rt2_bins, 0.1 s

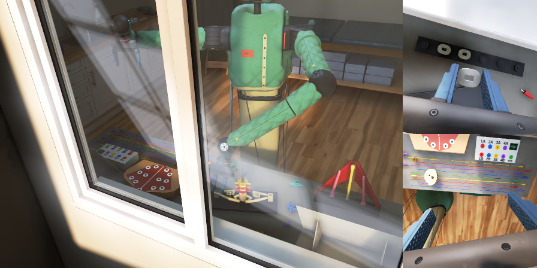R 443 -640 1391, 0 0 -100, 0 -100 0, 110. L 854 -111 942, 49 -15 -86, -27 -96 2, 34. Base. Camera 2169 186 2097, -82 -22 -53, -22 97 -7

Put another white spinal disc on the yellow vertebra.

0 128 128 128 128 128 128 0 119 141 143 128 127 139 255 128 128 128
